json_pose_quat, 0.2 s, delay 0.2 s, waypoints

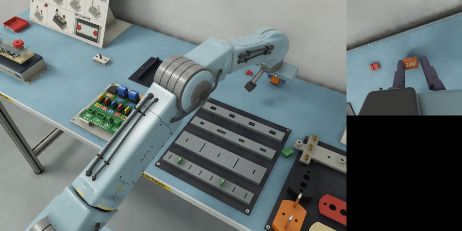R 813 -159 30, 47 -4 -88, -9 -100 0, 32. Camera 12 -327 703, 55 39 -74, 53 -84 -5
{"arm": {"position": [0.813, -0.159, 0.030], "rotation": [0.011, 0.969, -0.045, 0.242], "gripper": 0.032}}

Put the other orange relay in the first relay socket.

{"arm": {"position": [0.812, -0.160, 0.030], "gripper": 0.000}}
